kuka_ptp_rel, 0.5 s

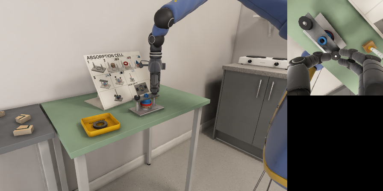R joints 129 17 -128 114 -53 24 -123, 678 -28 85, 0 0 -100, 58 -81 0, 17, tips 0 -21 158, 15 19 160, -15 19 161. Torso joints 547. Base. Camera 169 646 359, 62 -71 -33, -75 -66 1

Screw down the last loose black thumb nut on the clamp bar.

PTP_REL {A1 -3.62, A2 2.16, A3 4.90, A4 -0.72, A5 -5.66, A6 -1.44, A7 51.78}
GRIP(2.4)
SET_thumb({thumb_x 0.0, thumb_y 0.0, thumb_z 1.0})
SET_index({index_x 0.0, index_y 1.0, index_z 0.0})
SET_middle({middle_x 0.0, middle_y 1.0, middle_z 1.0})
SET_torso({t1 0.8})
